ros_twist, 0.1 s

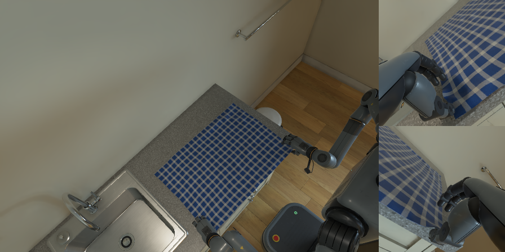R 403 -157 935, 43 -13 -89, 90 -5 44, 46, tips 17 15 123, 26 78 124, 6 78 124, -15 78 121. L 445 456 944, 14 -3 -99, -98 12 -14, 46, tips 17 -15 123, 26 -78 125, 6 -78 125, -15 -78 121. Camera 250 567 2276, 42 -30 -86, -71 -70 -11

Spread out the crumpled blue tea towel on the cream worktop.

right_twist: {linear: {x: 0.035, y: -0.011, z: 0.117}, angular: {x: 0.03, y: 0.10, z: 0.00}}
right_gripper: {position: 0.047}
right_thumb: {thumb_x: 0.000, thumb_y: 0.000, thumb_z: 0.000}
right_index: {index_x: 0.000, index_y: 0.000, index_z: 0.000}
right_middle: {middle_x: 0.000, middle_y: 0.000, middle_z: 0.000}
right_ring: {ring_x: 0.000, ring_y: 0.000, ring_z: 0.000}
left_twist: {linear: {x: 0.027, y: 0.007, z: 0.115}, angular: {x: 0.00, y: 0.00, z: 0.00}}
left_gripper: {position: 0.046}
left_thumb: {thumb_x: 0.000, thumb_y: 0.000, thumb_z: 0.000}
left_index: {index_x: 0.000, index_y: 0.000, index_z: 0.000}
left_middle: {middle_x: 0.000, middle_y: 0.000, middle_z: 0.000}
left_ring: {ring_x: 0.000, ring_y: 0.000, ring_z: 0.000}
